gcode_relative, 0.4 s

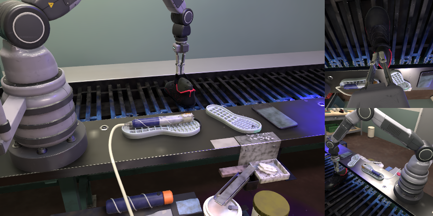R 451 272 126, 0 0 -100, 98 21 0, 2. Camera 176 -671 495, 19 86 -48, 98 -21 1

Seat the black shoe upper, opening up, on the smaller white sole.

G91 G1 X0.0 Y0.0 Z0.0 A0.0 B0.0 C0.0 S53.5
